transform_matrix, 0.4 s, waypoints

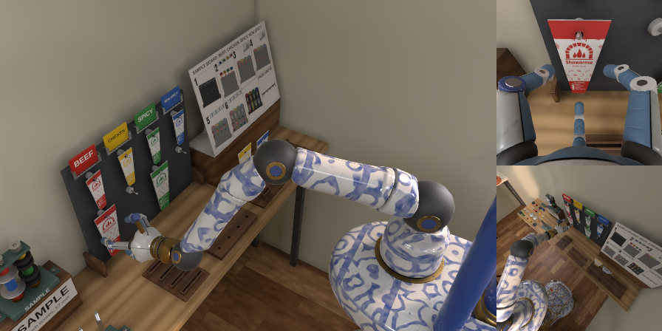R 752 262 124, 94 -4 -34, -21 -86 -47, 83, tips 0 -50 147, 43 25 147, -43 25 147. Base. Camera 38 791 1088, 39 -65 -65, -86 -51 0
matrix: 0.276 -0.208 0.938 0.752 -0.512 -0.858 -0.040 0.262 0.814 -0.469 -0.344 0.124; gripper: 0.083; thumb: 0.000 -0.050 0.147; index: 0.043 0.025 0.147; middle: -0.043 0.025 0.147
base: 0.000 0.000 0.000

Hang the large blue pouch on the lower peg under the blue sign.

matrix: 0.242 -0.190 0.951 0.631 -0.511 -0.858 -0.041 0.164 0.824 -0.477 -0.305 0.144; gripper: 0.084
